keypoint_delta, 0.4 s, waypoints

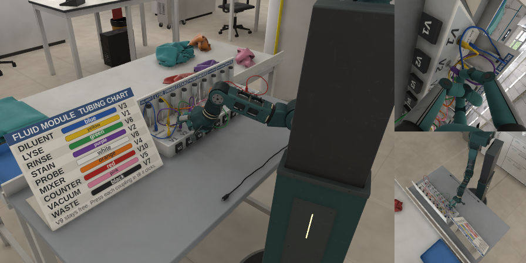R -61 646 1070, -68 48 55, -32 -87 37, 15, tips 0 29 105, 6 3 148, -9 5 150. Base. Camera 1625, 0 54 84, 100 0 0

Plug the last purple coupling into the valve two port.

R497510507496487506505512495t500500500i487492490m511494493 B500500500
